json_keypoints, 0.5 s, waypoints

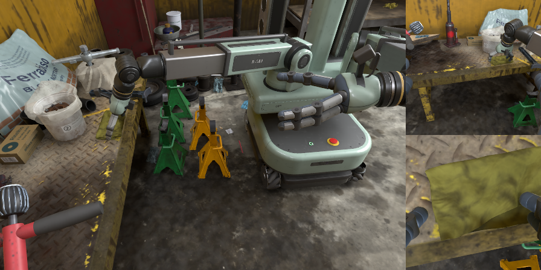R 235 -832 481, -11 -44 -89, -99 14 5, 102, tips 0 -58 145, 12 56 147, -12 67 147. L 540 -370 759, -27 -95 -18, -96 28 0, 126, tips 0 75 145, 12 -74 147, -12 -74 147. Camera 916 -546 1024, -73 3 -68, 8 100 -4
{"right": {"points": [247.8, -780.0, 588.1, 295.1, -841.1, 478.0, 174.9, -823.5, 483.8], "thumb": [0.0, -57.5, 145.3], "index": [11.5, 55.6, 146.7], "middle": [-11.5, 66.6, 146.6]}, "left": {"points": [573.1, -256.4, 780.7, 470.1, -349.6, 759.4, 610.5, -390.2, 759.5], "thumb": [0.0, 75.1, 145.5], "index": [11.5, -74.1, 146.5], "middle": [-11.5, -74.1, 146.5]}}

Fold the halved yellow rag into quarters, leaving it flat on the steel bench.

{"right": {"points": [211.1, -785.1, 617.1, 270.5, -843.9, 511.6, 149.3, -831.1, 506.8], "thumb": [0.0, -56.7, 145.6], "index": [11.5, 55.9, 146.6], "middle": [-11.5, 67.4, 147.0]}, "left": {"points": [573.0, -256.2, 780.7, 470.1, -349.4, 759.4, 610.4, -389.9, 759.5]}}
